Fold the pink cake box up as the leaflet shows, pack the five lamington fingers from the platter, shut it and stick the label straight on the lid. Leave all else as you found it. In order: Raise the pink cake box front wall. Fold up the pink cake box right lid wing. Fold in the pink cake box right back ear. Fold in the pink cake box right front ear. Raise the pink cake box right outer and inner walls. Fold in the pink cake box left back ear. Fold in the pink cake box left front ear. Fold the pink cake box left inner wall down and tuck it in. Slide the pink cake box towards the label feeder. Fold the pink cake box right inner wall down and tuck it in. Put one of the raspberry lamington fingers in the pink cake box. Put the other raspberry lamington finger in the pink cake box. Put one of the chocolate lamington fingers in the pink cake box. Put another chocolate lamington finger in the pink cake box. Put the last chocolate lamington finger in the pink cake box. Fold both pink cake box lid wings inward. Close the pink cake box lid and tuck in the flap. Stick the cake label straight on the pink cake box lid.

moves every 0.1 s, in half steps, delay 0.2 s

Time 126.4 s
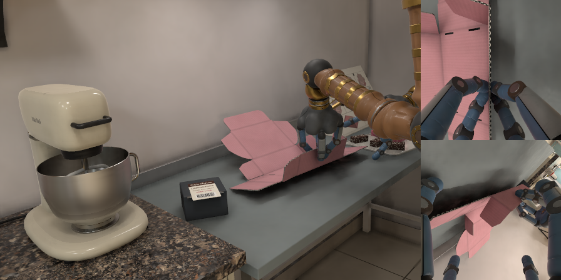C516 R629594570411542480459409491195t500385677i610500679m500610679r390500679e755526511 L581601537512595528598494479002t500508679i513498676m502487677r491498680e604554419

R476498526t500504502e482514529 L500498498
R476500530t500504501 Lm493529480
R478500527 Lt500476483i477505484
R483498519
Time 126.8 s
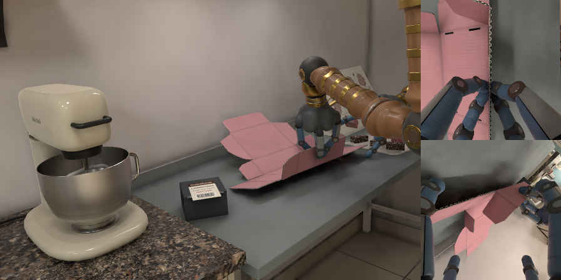C516 R624594575411540479461408491195t500389678i610500679m500610679r390500679e751529516 L581600537513596526598492480002t500508679i513498676m502487677r491498680e602554422

R489498509
R494498502 Li477506485m493528481r537500471
hold
hold
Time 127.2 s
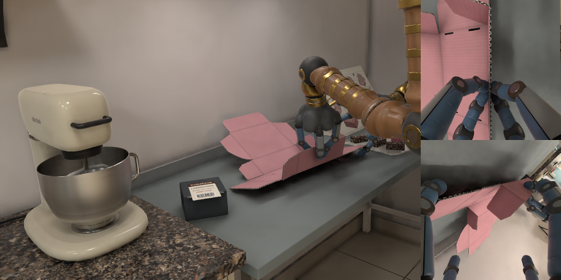C516 R621594580411540479461409491195t500390679i610500679m500610679r390500679e748532520 L581600537513596526598492480002t500508679i513498676m502487677r491498680e602554422

hold
Lt500475482i478507485m492528481r538500470
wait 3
L502504494502500502500i479507486m491527482
L503510492506500504500
R502498496 L507520488512500507500
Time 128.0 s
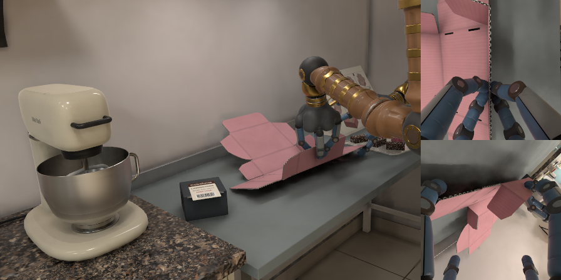C516 R621594580411540479461409491195t500390678i610500679m500610679r390500679e748532520 L581600537513596526598492480002t500508679i514498676m502487678r491498680e602554422

R502496496 L509528483519500513500
R498488496 L511532481521500515500
R494480494500498500500 L509532481519500513500t500474481i480508487m490527482r539499469
R492470495500494500500e509492517 L507532484519500513500
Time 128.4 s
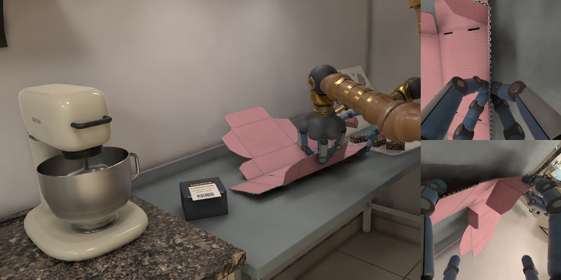C516 R621594580411540479461409491195t500390678i610500679m500610679r390500679e748532520 L582605535507593535598501479002t500508679i514498676m502487678r491498680e608552414

R488462493500494500500t500500501 L505528488517500511500
R484456493500494500500 L505520490510500507500
R481452489500494500500 L502514494506500506500
R479452487500494500500e507492518 L502510496t500477484r540499468
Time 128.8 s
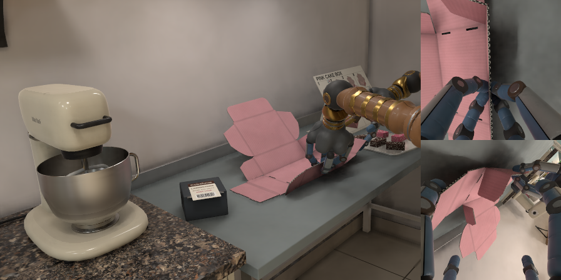C516 R619587579412541476461409489195t500389679i610500679m500610679r390500679e750530522 L584612533499589546597511480001t500508679i514498676m502487678r491498680e615549402

R477454487500494500500t500502501 L500508498i481509488
R473458486500494502500 Lr540498467
R469462484500494502500
R467464482500494500500t500503500 Lm489526482
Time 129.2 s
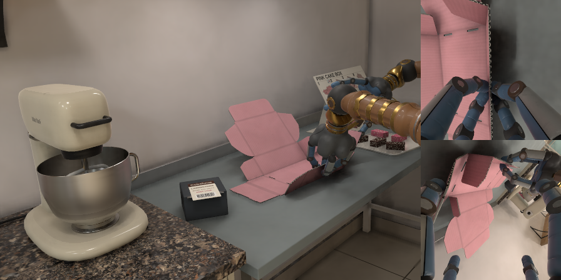C516 R614577576413541472461409487195t500389679i610500679m500610679r390500679e751529526 L584613533497588548597514480002t500508679i514498676m502487678r491498680e616548400

R463464480500494500500e492500525
R461470480500494502500t500503500
R461476480500492502500
R459480481500494500500 Li482510489m489526483
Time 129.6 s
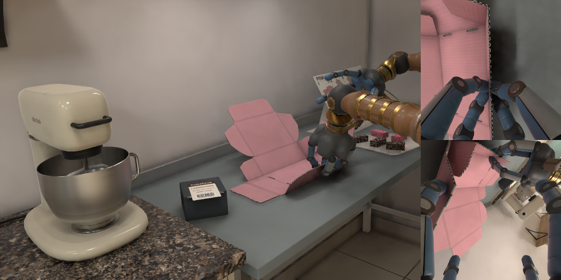C516 R607569572415541468462409486195t500390679i610500679m500610679r390500679e749529531 L584613533497587548597514480002t500508679i514498676m502487678r491498680e616547400

R455480483500494500500 Lr541497466
R453482481502494502500e474514526 Lm488526483
R453486481502494502500
R455492481500494500500t500501501
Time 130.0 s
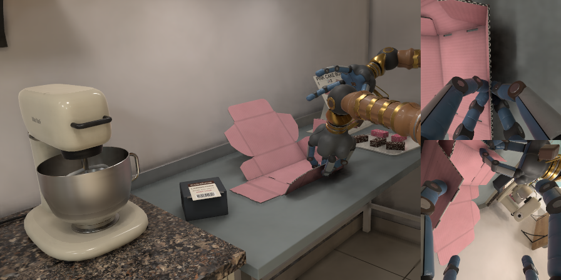C516 R598565569417541463462409484195t500391679i610500679m500610679r390500679e744532536 L584613533497587548597514480002t500508679i514498677m502487678r491498680e616547400

R455496481500494500500
R457500479500494502500t500500501 Li482511489r541497465
R461500478500494502500e471512512
R469500482 Li483511489m487525483r542497465
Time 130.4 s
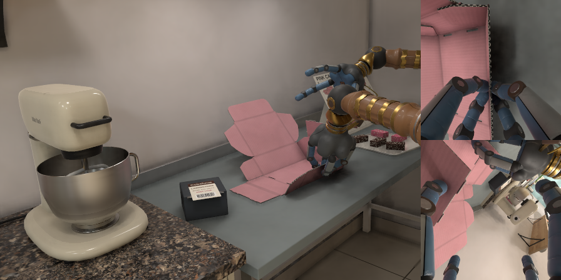C516 R588564565419541459463409482195t500391679i610500679m500610679r390500679e736536541 L584613533497587548597514480002t500508679i514498677m502487678r491498680e616547400

R477502485500498500500t500501500
R487502491
R496500494t500502500
hold
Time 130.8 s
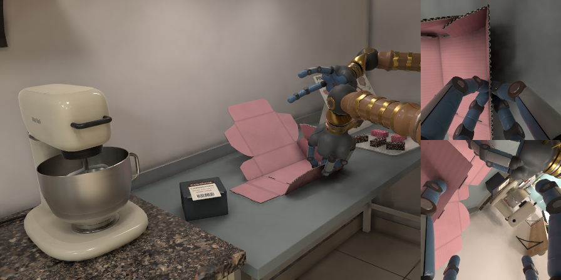C516 R582564562420541457464409481195t500389679i610500679m500610679r390500679e731538543 L584613533497587548597514480002t500508679i514498677m502487678r491498680e616547400

Li483512490r542496464
R500500496500500502500
R504502500 L500508496
R510506503500498502500 L500510496
R514512507498496502500 L500510496
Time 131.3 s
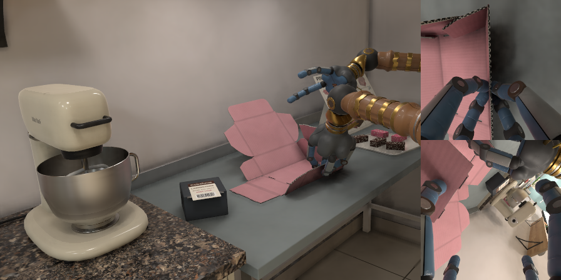C516 R582565562420541457464409480195t500390679i610500679m500610679r390500679e730538543 L584613533497587548597514480002t500508679i514499677m502487678r491498679e616547400

R516516507498496504500 Lm486525483
R517520509498496504500 L498510496i484512490
R517522509498496502500 Lr543496463
R512524507498496502500t500499500e500500504
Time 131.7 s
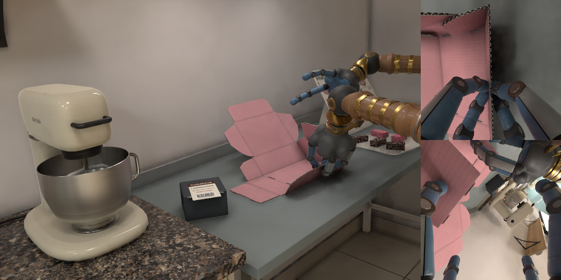C516 R586568564420539455466408480195t500392679i610500679m500610679r390500679e731538543 L584613533497587549597514481002t500508679i514499677m502487678r491498679e617547399

R510524505498496502500
R510530505498496502500 Li484513490
R510532505498498504500t500499500
R508532503498498504500
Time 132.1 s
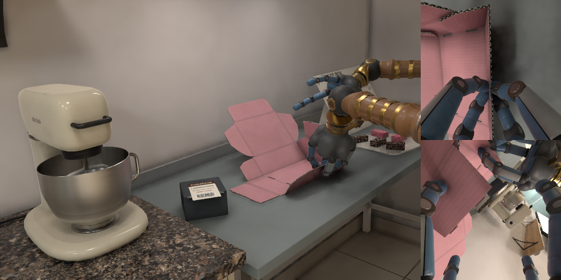C516 R589573566421537452468407480195t500391679i610500679m500610679r390500679e732538543 L584613533497587549597514481002t500508679i514499677m502487678r491498679e617547399

R504528500498498504500
R493522490498496502500
R481514483
R475510480500496500500e484506507
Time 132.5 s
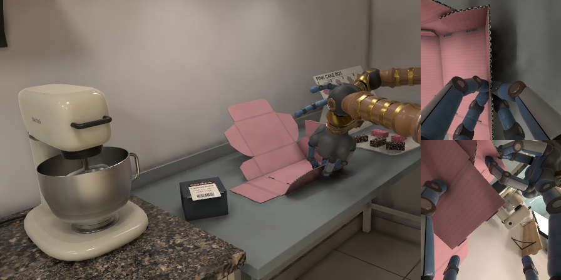C516 R591580567421534450471406481195t500390679i610500679m500610679r390500679e730539541 L584613533497587549597514481002t500508679i514499677m502487678r491498679e617547399

R475508480500496500500
R479508481 Lt501476483i483513489m485525483
R483506483498498502500 Lt501476483
R487504487 Lt501475483
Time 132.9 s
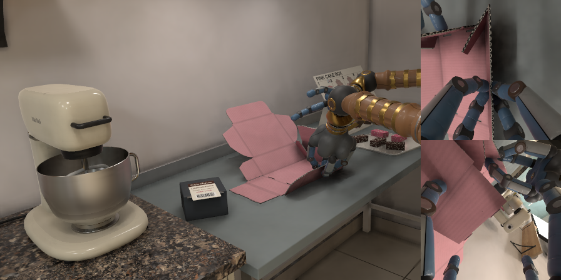C516 R587582563422536448471407480195t500390679i610500679m500610679r390500679e727540543 L584613533497587549597514481002t500508679i514499677m502487678r491498679e617547399

hold
hold
hold
R498492500496500504500
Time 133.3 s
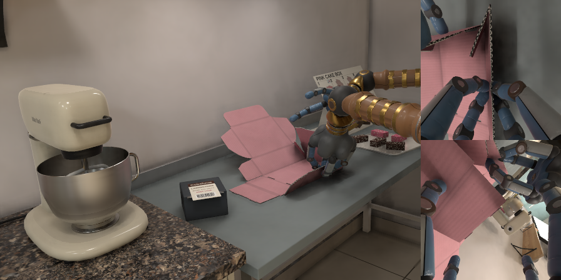C516 R586582563423537448470407478195t500390679i610500679m500610679r390500679e726541543 L584613532497587549597514481002t500508679i514499677m502487678r491498680e617547399

R505480508498500502500
R515470517500502498500e517488511
R528462524504502494500t500503500
R540460526507504490500 Lt501475482
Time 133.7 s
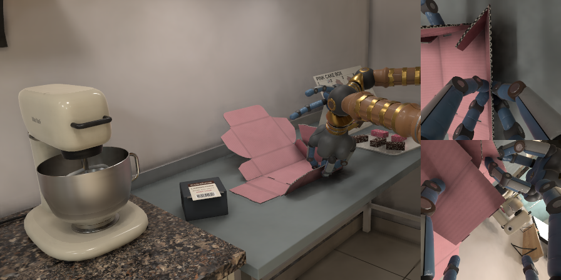C516 R587580564424538448469408478195t500388678i610500679m500610679r390500679e726540544 L584613532497587549597514481002t500508679i514499677m502487678r491498679e617547399

R548462529509506485500
R556470534509508485500e551464513 L500502500
R558478536509510483500 L500496500t501480487i487505493m493520488r534497474
R546482527509512483500t500499501 L502494500t500493497i496504498m496507497r513498493
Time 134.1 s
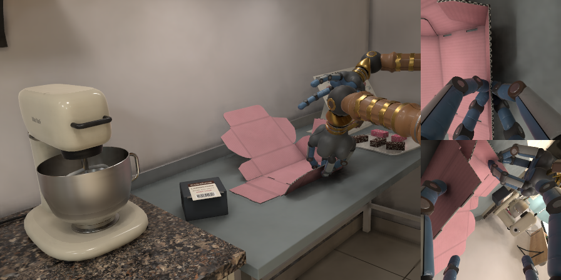C516 R596572571426549454459413474195t500391678i610500679m500610679r390500679e735534547 L584613533497587549597514481002t500508679i514499677m502487678r491498679e617547399

R527482512509512483500 L500496498t500501500i501500500m500499500r499500500
R510482497509512483500 Lt500501500i501500500r499500500
R501482490509512483500t500503500i497500500m500497500r503500500 Lt500502499i502500499m500498499r499500499
R497482484507514484500t500509500i491500500m500491500r509500500 Lt500502499i502501499m499498499r499500499
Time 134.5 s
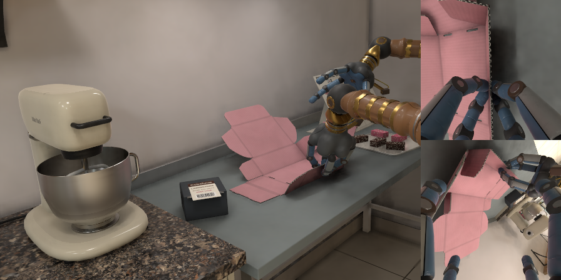C516 R605569577429561464445421473195t500390679i610500679m500610679r390500679e744528549 L584613533498588548597513480005t500510680i515498677m503485678r489499681e616548400

R497482482507516484500t500512500i488500500m500488500r512500500 L502496496t500507500i506501500m499494500r494500499
R497488482507516484500t500510499i489500499m500489499r510500499 L503482490t500511500i515502502m498486501r488501500
R497496478507514484500t500507499i490500499m500489499r510500499 L507466482t500517500i519502502m498482501r483501499
R496502472505514484500t500505500i489500500m500489500r511500500 L508452475t500515500i516501502m498485501r484501500
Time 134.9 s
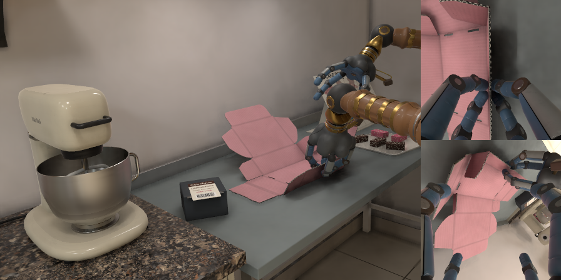C516 R605566575435572476433430475180t500400679i599500679m500599679r400500679e746526550 L584612532498588548597513480014t500515679i519498677m502482678r486499679e616547400

R496508468505516484500t500505500i488500500m500488500r512500500 L506444474i508500501m499493501
R496516462503516482500t500507500i487500500m500487500r512500500e486512497 L497448478502506498500i502500500m499499500
R495522458503516482500t500508500i488500500m500488500r512500500 L485458487502512494500i498500500m500502500
R493526456503514482500t500508500i495500500m500495500r510500500 L459468491501518490500i497500500
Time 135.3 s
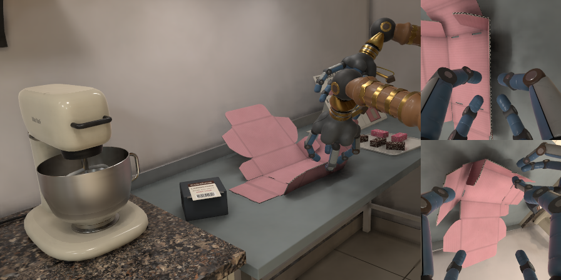C516 R605567570442580486422440482158t500408679i586500679m500586679r413500679e744528549 L585601528498588548597513480046t500531679i536500679m500466679r469500679e619545396

R493528454503514482500t500508500i495500500m500495500r505500500 L433474490501522490500i496500500
R491530452503516484500t500509500r503500500 L415478487501522488500
R489532455505516482500t500501500i499500500m500499500 L403480484501522488500
R487530459505514482500t500504501i489500500m500489500r512500500 L403486484501524488500
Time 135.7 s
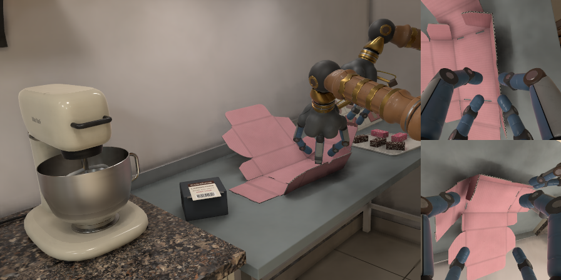C516 R604574561452587493413451491140t500418679i577500679m500577679r424500679e739532547 L575594526511587549594507466044t500532679i533500679m500468679r468500679e615547398

R483528461505514482500t500501500i499500500m500499500r501500500 L409494490501524490500
R477528461507514482500t500505500 L414500497503524490500
R469528460507512482500 L416506503505524492500
R465530458507512480500i502500500e415540485 L419508511505524492500
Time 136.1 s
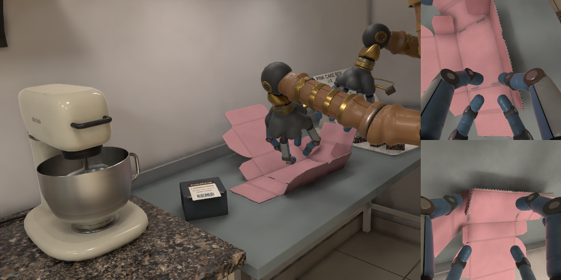C516 R601581552463593502407463500130t500422679i572500679m500571679r429500679e730538544 L556592523526584547587501450044t500532679i532500679m500468679r468500679e605552411

R461534460507514480500 L417510517505524492500
R462538470507514482500 L417514525508524494500
R467540478507512482500 L422518529508524494500
R475542486499508482500 L430520533506524494500
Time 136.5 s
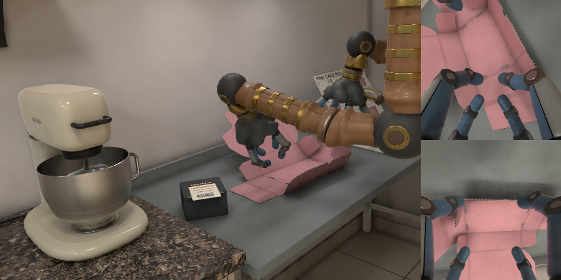C516 R594588545477597509403477508130t500425679i575500679m500574679r426500679e712547540 L538594526541579545576498435044t500532679i531500679m500468679r468500679e591555428

R481546491491504481500 L436522534506522494500
R488552497487502481500 L444524536506518496500
R492554499487502483500 L450528535506514498500
R494554500487500487500 L458536535506508498500
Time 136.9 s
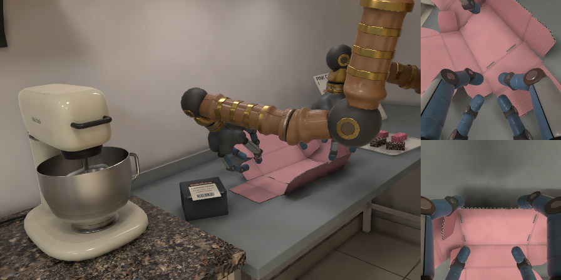C516 R588599542492599507401491513130t500425679i575500679m500575679r426500679e697552532 L522599534554574541563498422044t500532679i531500679m500468679r468500679e574553446

R494552504487500489500 L464540532506506498500
R496542506490500493500e471504490 L476536528504504500500
R498532506492500497500 L485528523502502500500
R502528504496500498500 L495516512
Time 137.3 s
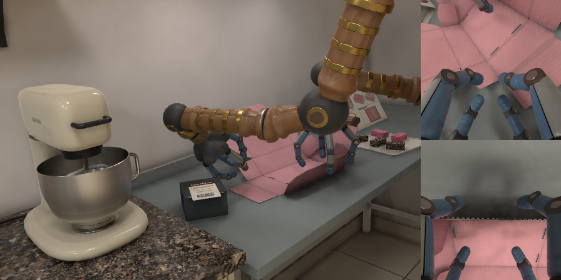C516 R587611543503600497401503514130t500425679i575500679m500575679r426500679e688554526 L513607541560569540556500417044t500532679i531500679m500468679r468500679e561548457

R502524504
R502520502
R502518500 L504498498500500502500
R502514500
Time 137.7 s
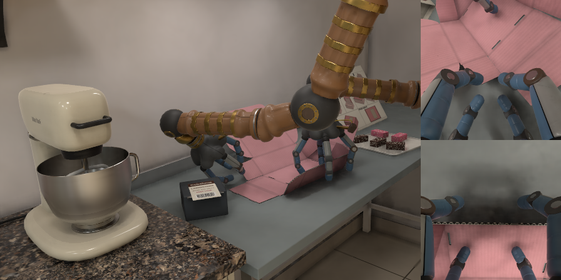C516 R587617544505600494401505514130t500425679i575500679m500575679r426500679e685554525 L512610544560569540556500417044t500532679i531500679m500468679r468500679e557546461

R502518500
hold
hold
Rm499503502r499502502 L500498500
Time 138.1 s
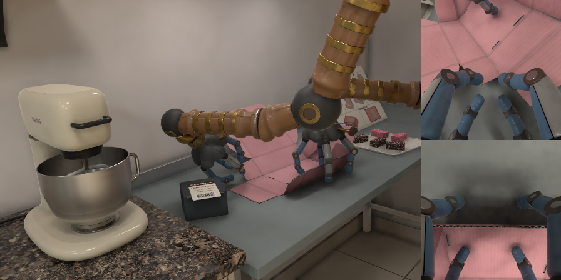C516 R586618544503600497401503514129t500425679i575500679m500573678r426498678e686554526 L512610544560569540556500417044t500532679i531500679m500468679r468500679e557546461

Rr499503502
Rm499504502
Rr499504502
Rm499505501 L502498500
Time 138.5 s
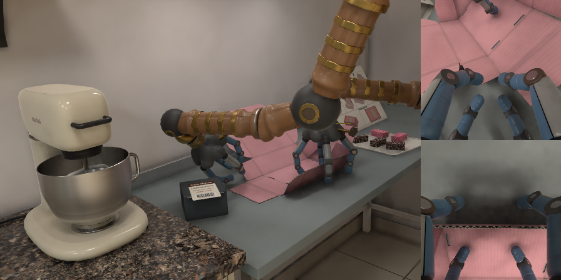C516 R586618544502600497401503514128t500425679i575500679m501572679r426498678e687554526 L512610544560569540556500417044t500532679i531500679m500468679r468500679e557546461

Rr498504501 L504498502
Rm498506501r498505501
L502498500
Rm498507501r498505501
R504516502
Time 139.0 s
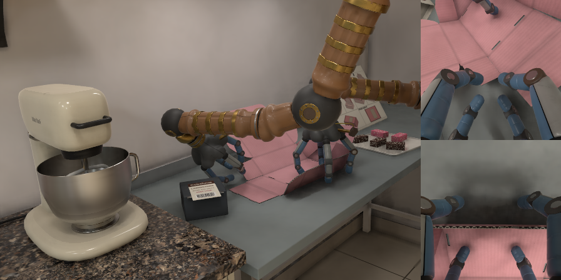C516 R586618544502600497401503515129t500425679i575500679m500573679r426499679e687554526 L512610544560569540556500417044t500532679i531500679m500468679r468500679e557546461

Rm498507501r498505501 L502502504
L507506510498498496500
Rm498508501r497506501 L511510515498496494500
L517512521495494492500
L525510520
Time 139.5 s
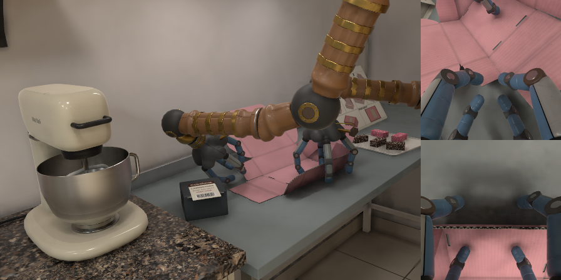C516 R586618544502600497401502515129t500425679i575500679m500573679r426499679e687554526 L513611545561569540557498418044t500532679i531500679m500468679r468500679e557546461

L533506518500500498500
Rm497509501 L534500502508506503500
L531494480514512507500
Rm497509500 L528490466517516509500
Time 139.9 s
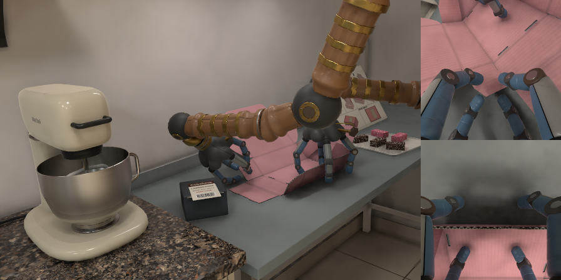C516 R586618544502600497401502515129t500425679i575500679m501574679r426499679e687554526 L519613549562567540557496418044t500532679i531500679m500468679r468500679e558546463

Rr496506501 L526490466519518509500
Rm497509500 L522494473521520509500
L517496481521518511500m500501500
L515498487521518511500
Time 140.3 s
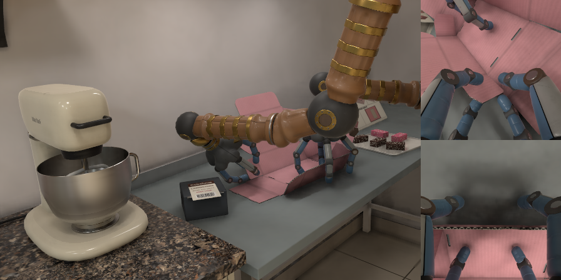C516 R587618544502600497401503515130t500425679i575500679m500575679r426500679e687554526 L525611543562566542547511412045t500532679i531500679m500467679r468500679e565550456

L513500491521518511500
L514500493521518511500m502502500
Rm498507501 L514498495521516511500
L514498499521516511500
